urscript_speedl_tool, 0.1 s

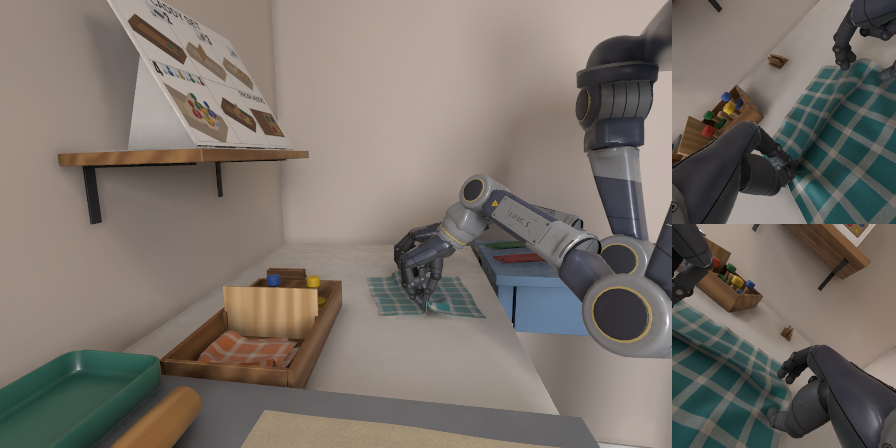R 183 282 945, -37 93 3, -92 -37 7, 42, tips 15 19 124, 24 76 125, 6 76 125, -10 40 66, -22 39 60. L 165 285 749, 0 100 0, 91 0 -41, 0, tips 16 -42 124, 23 -47 125, 8 -49 126, -10 -43 56, -22 -42 51. Base. Camera 1114, -1 17 99, 100 3 0

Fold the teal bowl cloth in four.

speedl(in_tool([-0.001, -0.015, 0.019, -0.03, 0.00, 0.01]), a=5) # right
rq_move(137) # right
set_thumb([0.000, 0.000, 0.000]) # right
set_index([0.000, 0.000, 0.000]) # right
set_middle([0.000, 0.000, 0.000]) # right
set_ring([0.000, 0.000, 0.000]) # right
set_little([0.000, 0.000, 0.000]) # right
speedl(in_tool([0.000, 0.000, 0.000, 0.00, 0.00, 0.00]), a=5) # left
rq_move(255) # left
set_thumb([0.000, 0.000, 0.000]) # left
set_index([0.000, 0.000, 0.000]) # left
set_middle([0.000, 0.000, 0.000]) # left
set_ring([0.000, 0.000, 0.000]) # left
set_little([0.000, 0.000, 0.000]) # left
set_base([0.000, 0.000, 0.00])
